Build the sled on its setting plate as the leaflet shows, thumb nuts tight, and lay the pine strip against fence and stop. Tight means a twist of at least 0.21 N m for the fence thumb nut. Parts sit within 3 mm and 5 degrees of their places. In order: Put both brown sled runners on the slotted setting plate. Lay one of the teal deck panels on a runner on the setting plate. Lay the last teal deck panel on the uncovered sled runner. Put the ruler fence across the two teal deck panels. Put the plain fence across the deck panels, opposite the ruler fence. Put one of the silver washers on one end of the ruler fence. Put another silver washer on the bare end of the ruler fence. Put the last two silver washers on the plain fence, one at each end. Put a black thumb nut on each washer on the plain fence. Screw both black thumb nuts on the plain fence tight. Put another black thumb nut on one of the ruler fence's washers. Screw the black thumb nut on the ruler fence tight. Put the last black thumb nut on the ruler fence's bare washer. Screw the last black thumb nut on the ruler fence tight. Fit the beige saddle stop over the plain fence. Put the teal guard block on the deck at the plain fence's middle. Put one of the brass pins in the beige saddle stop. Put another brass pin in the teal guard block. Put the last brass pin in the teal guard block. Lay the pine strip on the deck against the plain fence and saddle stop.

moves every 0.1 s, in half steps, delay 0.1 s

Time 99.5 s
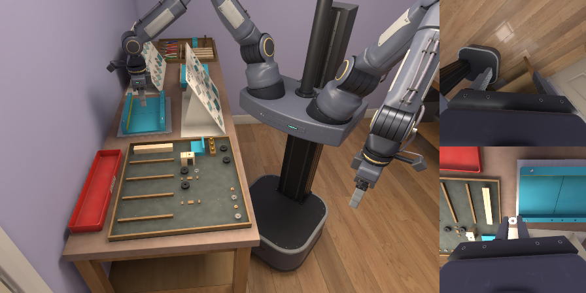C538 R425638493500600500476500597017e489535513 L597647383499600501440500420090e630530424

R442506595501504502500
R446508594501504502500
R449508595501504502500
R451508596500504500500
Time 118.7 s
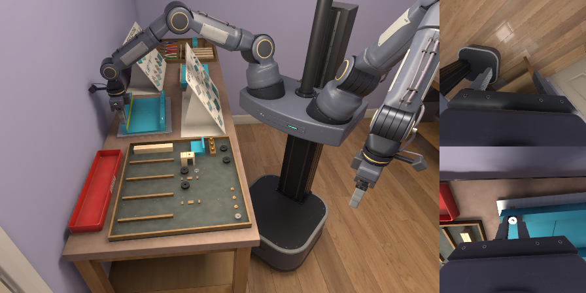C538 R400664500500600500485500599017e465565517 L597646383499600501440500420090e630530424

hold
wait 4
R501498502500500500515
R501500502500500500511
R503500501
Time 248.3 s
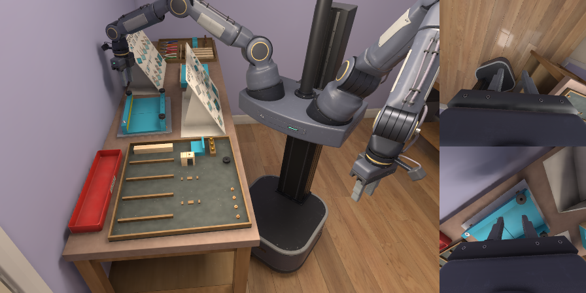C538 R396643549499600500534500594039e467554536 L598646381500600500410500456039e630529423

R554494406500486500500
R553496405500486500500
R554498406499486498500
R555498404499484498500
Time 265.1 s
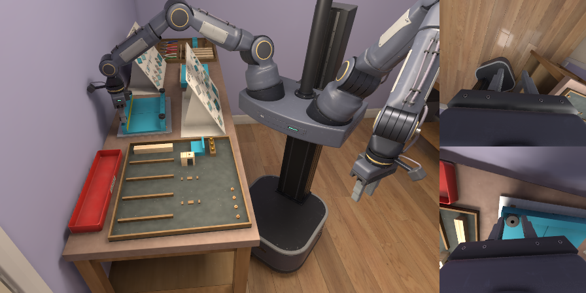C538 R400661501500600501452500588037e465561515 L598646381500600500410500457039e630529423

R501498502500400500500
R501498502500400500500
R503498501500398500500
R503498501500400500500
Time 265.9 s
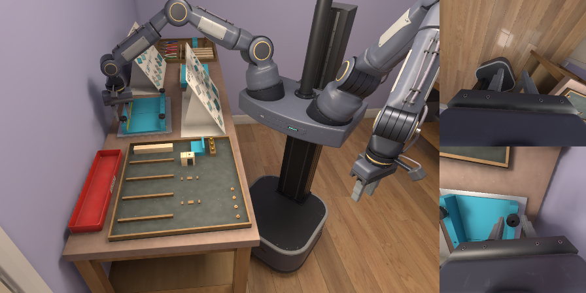C538 R400661501500600501408500461037e463562525 L598646381500600500410500457039e630530423

hold
R503498501500500500483
hold
hold
hold
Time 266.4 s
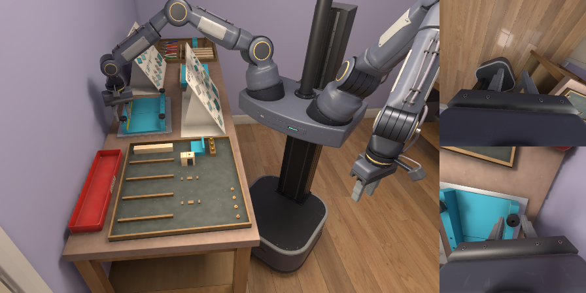C538 R400661501500600501409500458032e463562525 L598646381500600500410500457039e630530423

hold
hold
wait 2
R503500501498542501500
R503500501498584501500e504498476
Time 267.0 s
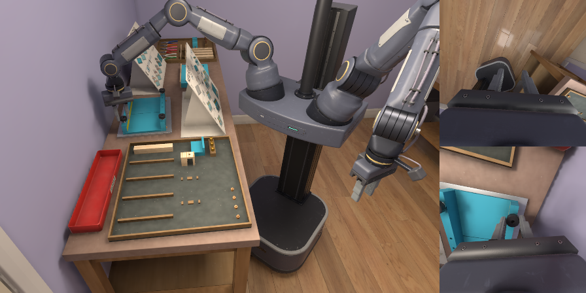C538 R400661501500600501408500461028e463562525 L598646381500600500410500457039e630529423

R503500501500602500500
R503500501500604500500
R503500501500602500500
R503500501500602500500
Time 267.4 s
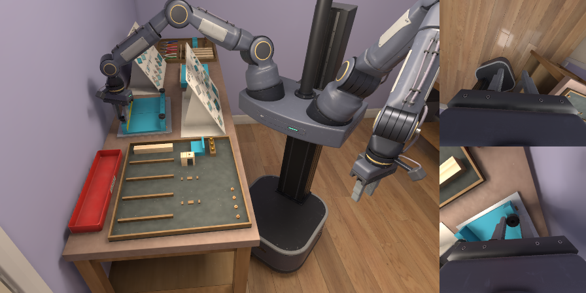C538 R400661501500600500406500535028e464561520 L598646381500600500410500457039e630530424

R503500501500600500500
R503500501500602500500
R503500501500602500500
R503500501500602500500
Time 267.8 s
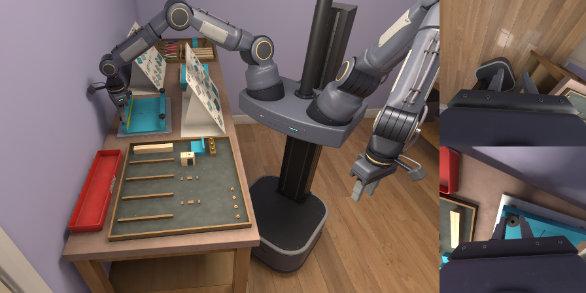C538 R400661501500600500456500590028e465561516 L598646381500600500410500457039e630530424

R503500501500602500500
R503500501500602500500
R503500501500600500500
R503500501500602500500
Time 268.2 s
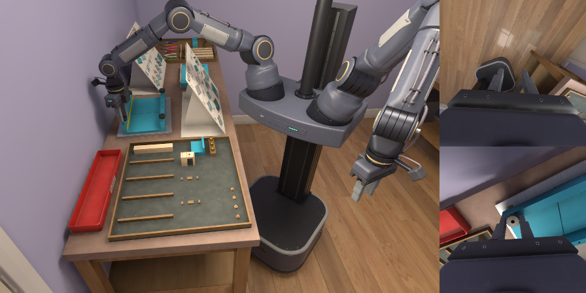C538 R400661501500600500530500595028e466562511 L598646381500600500410500457039e630530424

R503500501500602500500
R503500501500602500500
R503500501500602500500
R503500501500602500500
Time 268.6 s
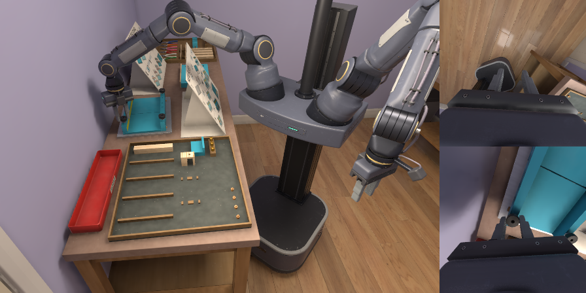C538 R400661501500600500587500549028e467563506 L598646381500600500410500457039e630530424

R503500501500604500500
R503500501500602500500
R503500501500600500500
R503500501500594500515e505514473
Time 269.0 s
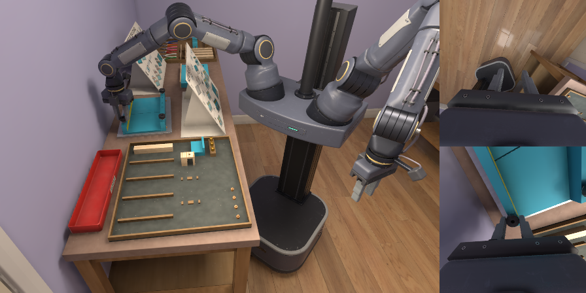C538 R400661501500600500597500475028e469564502 L598646381500600500410500457039e630530424

R503500501500560500509
R503500501500522500500
hold
hold
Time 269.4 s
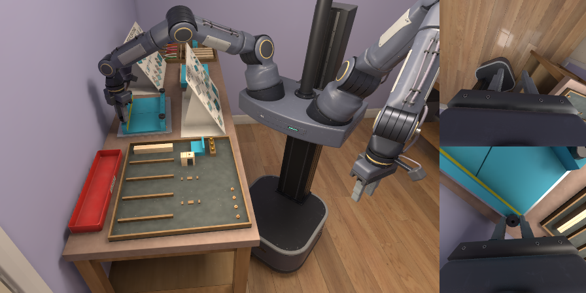C538 R400661501500600500581500442036e469566498 L598646381500600500410500457039e630529423

hold
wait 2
R501498502500458500500
R501498502500416500500
R501498502500398500500
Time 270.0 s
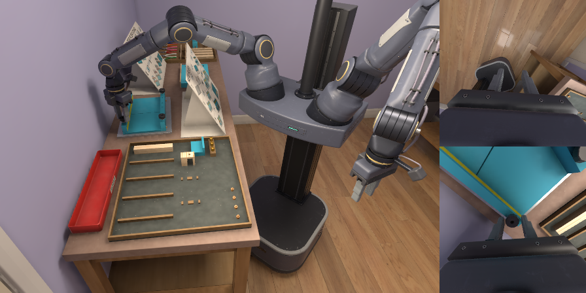C538 R400661500500600500588500452037e469565499 L598646381500600500410500457039e630529423

R501498502500398500500
R501498502500398500500
R501498502500400500500
R501498502500400500500
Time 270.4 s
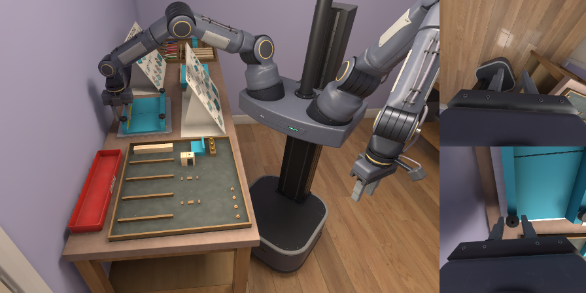C538 R400661501500600500597500526037e468563504 L598646381500600500410500457039e630529423

R503498501500398500500
R503498501500398500500
R503498501500400500500
R503498501500400500500
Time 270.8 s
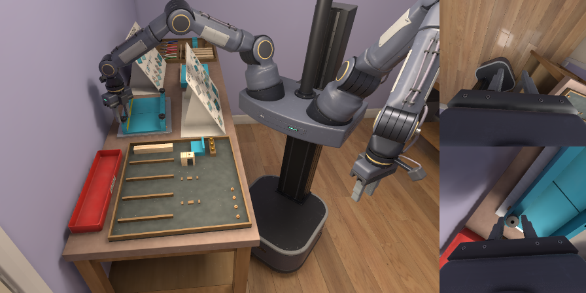C538 R400661501500600501552500586037e467562509 L598646381500600500410500457039e630529423

R501498502500400500500
R501498502500398500500
R500498500500398500500
R503498501500398500500
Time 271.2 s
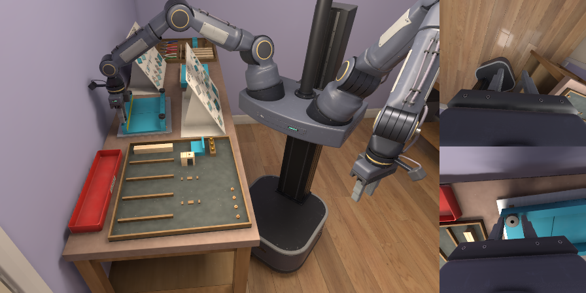C538 R400661501500600500479500598037e466561514 L598646381500600500410500457039e630529423

R503498501500398500500
R501498502500398500500
R500498500500400500500e495504513
R503498501500402500500
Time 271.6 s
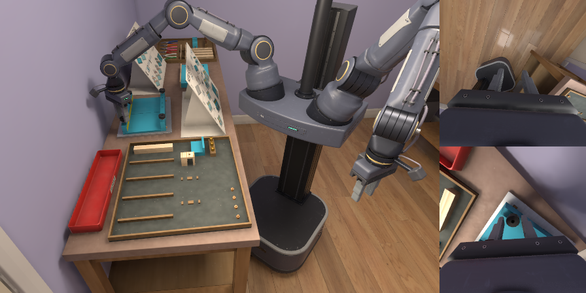C538 R400661501500600500416500555037e464561519 L598646381500600500410500457039e630529423

R503498501500400500500
R501498502500398500500
R503498501500406500500
R503500501500440500500
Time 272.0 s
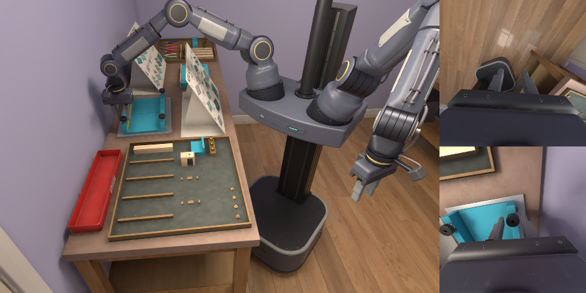C538 R400661501500600500401500484037e463562523 L598646381500600500410500457039e630529423

R503500501500478500500
hold
R503498501500500500483
hold
hold
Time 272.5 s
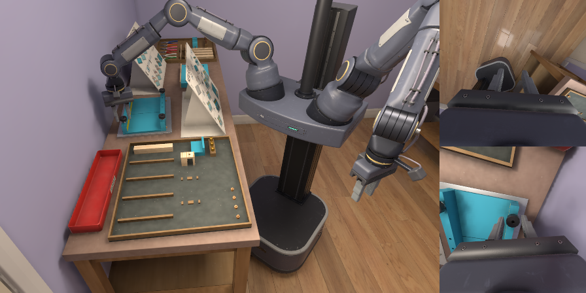C538 R400661501500600500409500458037e463562525 L598646381500600500410500457039e630529423

hold
hold
hold
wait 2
R503498501500542500500
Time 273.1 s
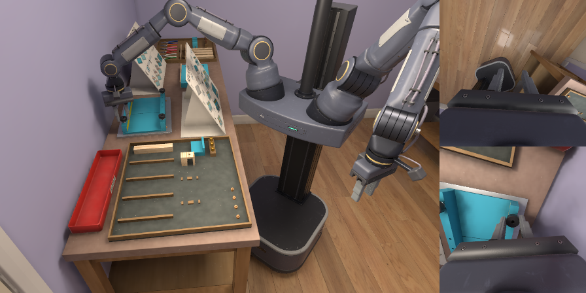C538 R400661500500600500409500458028e463562525 L598646381500600500410500457039e630529423

R503498501500586500500
R503498501500602500500
R503498501500602500500
R503498501500602500500
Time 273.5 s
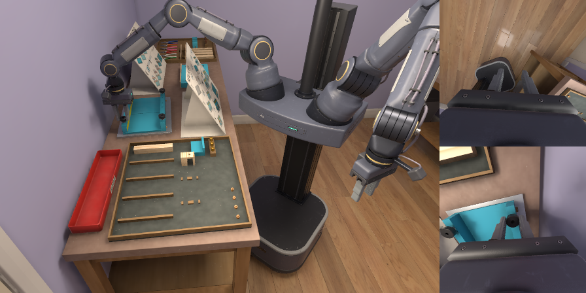C538 R400661500500600500400500507028e464562522 L598646381500600500410500457039e630529423

R503498501500600500500
R503498501500600500500
R503498501500600500500
R503498501500602500500
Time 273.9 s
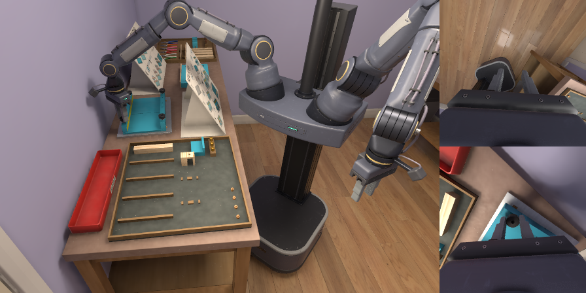C538 R400661501500600500432500573028e465561517 L598646381500600500410500457039e630529423

R503498501500600500500
R503498501500602500500
R503498501500604500500
R503498501500602500500
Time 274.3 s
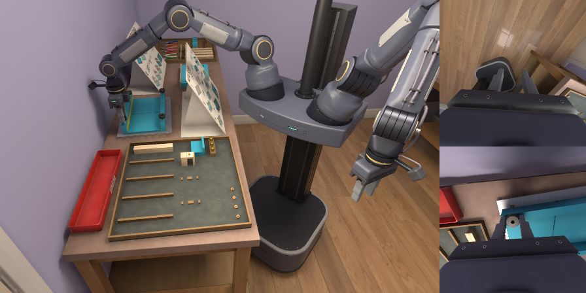C538 R400661501500600500501500600028e466562512 L598646381500600500410500457039e630529423

R503498501500600500500
R503498501500600500500
R503498501500600500500
R503498501500602500500
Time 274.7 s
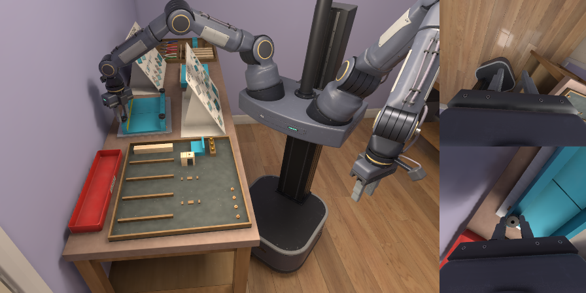C538 R400661501500600500570500572028e467562508 L598646381500600500410500457039e630529423

R503498501500602500500e506512468
R503498501500602500500
R503498501500600500500
R503498501500602500500
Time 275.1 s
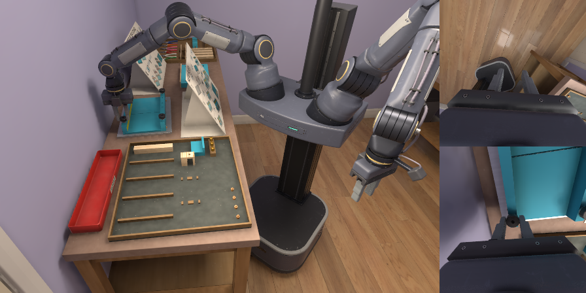C538 R400661501500600500600500503028e468564502 L598646381500600500410500457039e630529423

R503498501500596500514
R503498501500558500509
R503498501500522500500
hold
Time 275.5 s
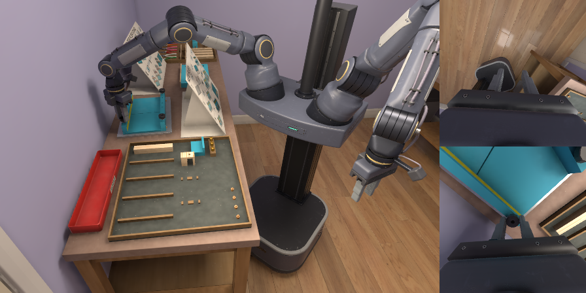C538 R400661501500600500582500443028e469566498 L598646381500600500410500457039e630529423

hold
hold
hold
hold
R501500502500454500500
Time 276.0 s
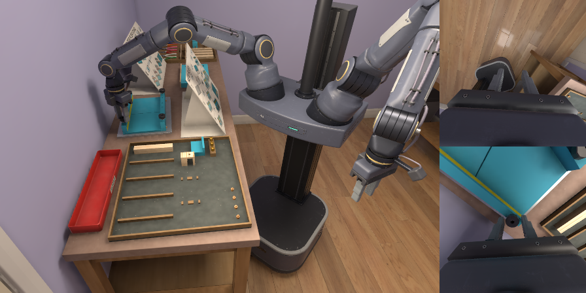C538 R400661500500600500581500442037e469566498 L598646381500600500410500457039e630529423

R501500502500408500500
R501498502500392500500
R501496502500392500500
R501498502500392500500
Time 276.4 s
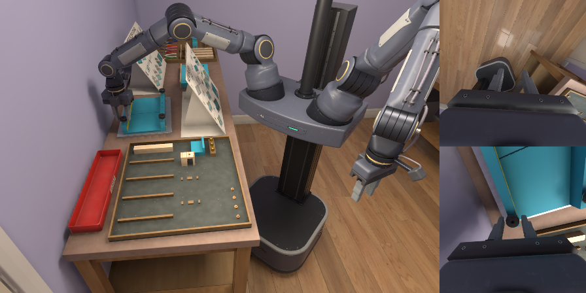C538 R400662501500600500600500502037e468564501 L598646381500600500410500457039e630529423

R503498501500392500500
R503498501500392500500
R503498501500394500500
R501498502500392500500
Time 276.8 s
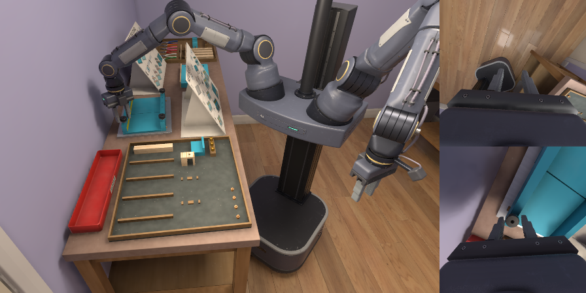C538 R400662500500600500568500574037e467562507 L598646381500600500410500457039e630529423

R501498502500390500500
R501498502500392500500
R502498499500394500500
R503498501500392500500
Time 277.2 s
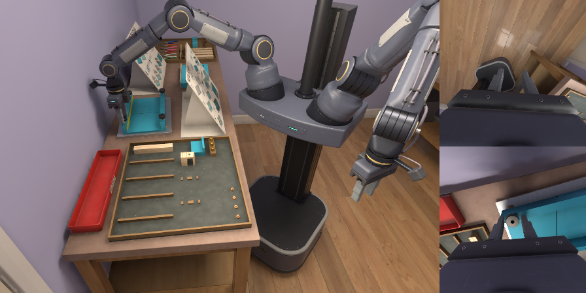C538 R400661501500600500492500600037e466561512 L598646381500600500410500457039e630529423

R501498502500394500500
R501498502500392500500
R501498502500390500500
R503498501500394500500e495504513
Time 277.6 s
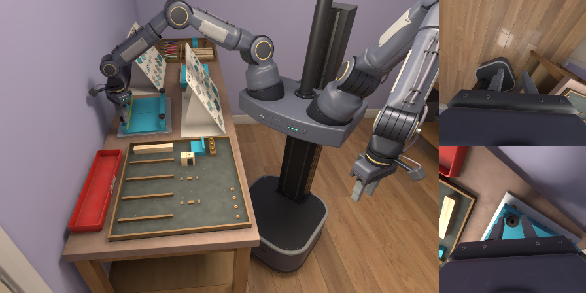C538 R400661501500600500422500562037e465561518 L598646381500600500410500457039e630529423

R503498501500402500500
R503498501500438500500
R501498502500476500500
hold
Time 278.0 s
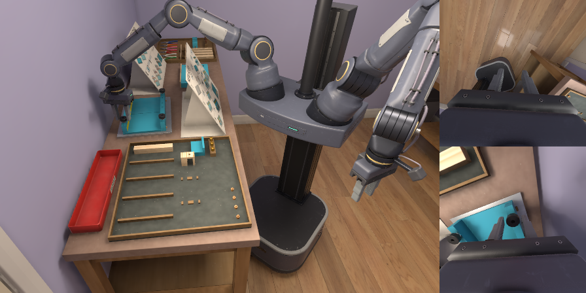C538 R400661501500600500400500509037e464562521 L598646381500600500410500457039e630530423

R502500499500500500483
hold
R503498501
hold
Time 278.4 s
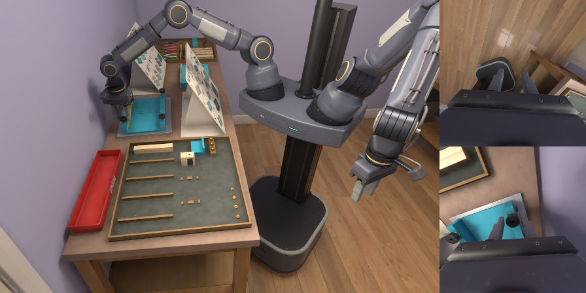C538 R400662501500600500400500509037e464562521 L598646381500600500410500457039e630530423

hold
hold
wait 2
R503498501500546500500
R503498501500592500500
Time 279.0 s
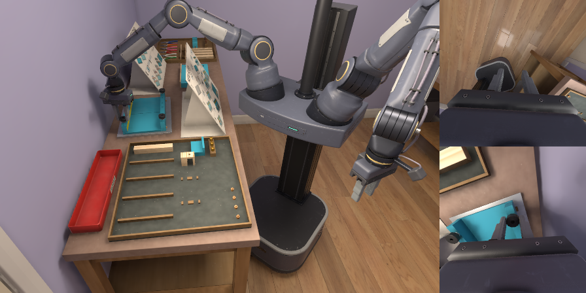C538 R400662501500600500400500509028e464562521 L598646381500600500410500457039e630530423

R503498501500606500500
R503498501500608500500
R503498501500610500500
R501498502500610500500
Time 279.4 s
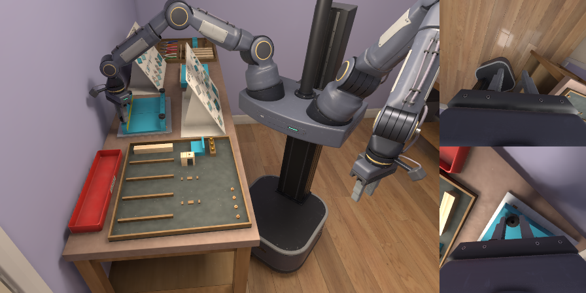C538 R400662501500600500432500573028e465561517 L598646381500600500410500457039e630530423

R501498502500610500500
R501498502500608500500
R501498502500608500500
R501498502500608500500
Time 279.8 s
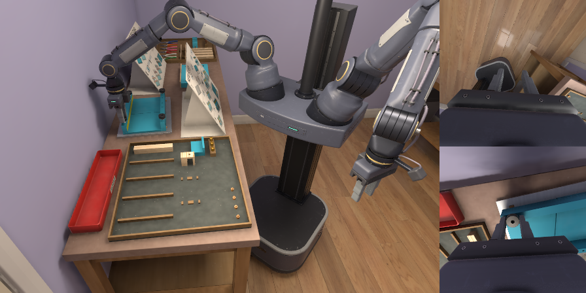C538 R400662501500600500507500600028e466562511 L598646381500600500410500457039e630530424

R501498502500608500500
R501498502500608500500
R501498502500608500500
R503498501500606500500
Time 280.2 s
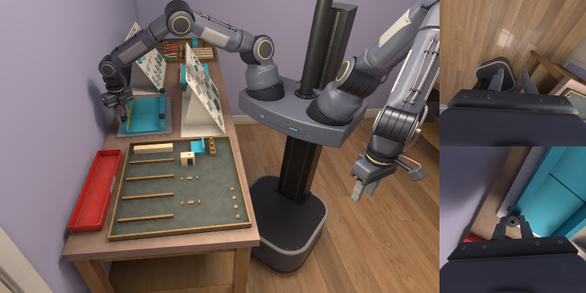C538 R400662500500600500578500563028e467563506 L598646381500600500410500457039e630530424

R503498501500610500500
R504498503500610500500
R502498504500608500500
R502498504500600500514
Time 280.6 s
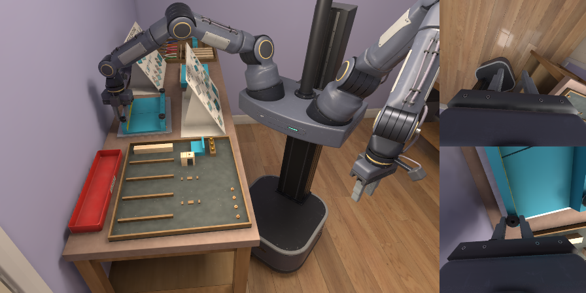C538 R400662500500600500599500487028e468564502 L598646381500600500410500457039e630529424

R503498501500564500509
R503498501500524500500
hold
hold
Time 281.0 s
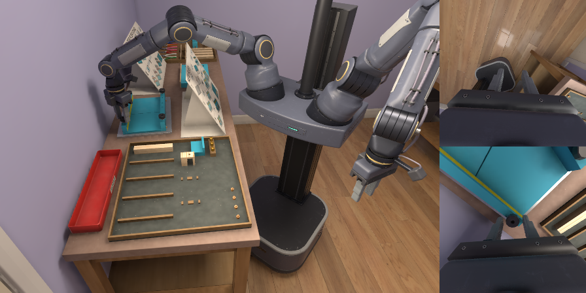C538 R400662501500600500581500442042e469566499 L598646381500600500410500457039e630529424

hold
hold
hold
R501498502500454500500e498502501
R501498502500410500500
